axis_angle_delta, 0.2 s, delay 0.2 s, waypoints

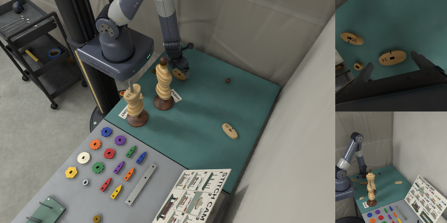R 325 146 49, 5 26 -97, 98 -19 0, 108. Base. Camera 727 -592 986, -28 44 -85, 84 55 1

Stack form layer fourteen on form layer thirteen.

position: 0.1 0.2 -2.9; rotation: -0.13 -0.19 -0.97 1.8
base: 0.0 0.0 -0.1
